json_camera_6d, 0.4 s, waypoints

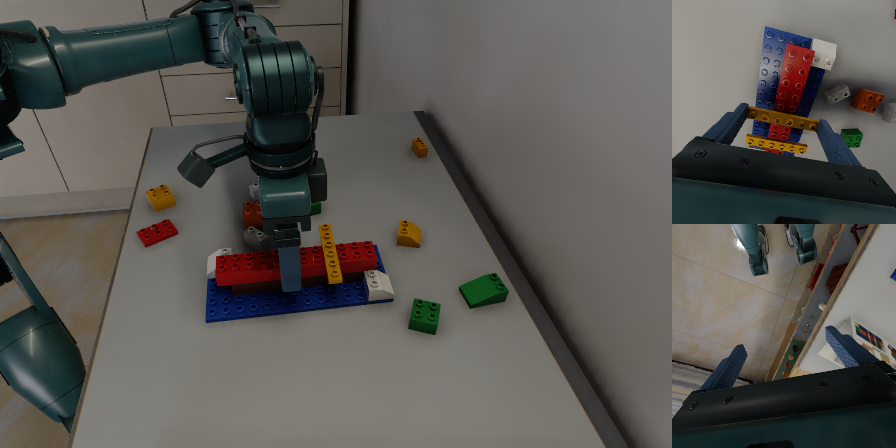R -394 61 190, -1 75 66, 73 -44 52, 110. L -57 28 561, -1 75 66, -15 -65 74, 95. Base. Camera 463, 2 -75 -66
{"right": {"position": [-0.394, 0.061, 0.190], "rotation": [-0.679, -0.492, 0.544, 0.734, -0.441, 0.517], "gripper": 0.110}, "left": {"position": [-0.057, 0.028, 0.561], "rotation": [-0.989, 0.089, -0.121, -0.149, -0.654, 0.741], "gripper": 0.095}, "base": [0.000, 0.000, 0.000]}

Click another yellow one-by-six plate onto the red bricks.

{"right": {"position": [-0.393, 0.061, 0.190], "rotation": [-0.679, -0.493, 0.544, 0.734, -0.440, 0.518], "gripper": 0.110}, "left": {"position": [-0.057, 0.036, 0.568], "rotation": [-0.989, 0.086, -0.123, -0.149, -0.656, 0.740], "gripper": 0.085}, "base": [0.000, 0.000, 0.000]}
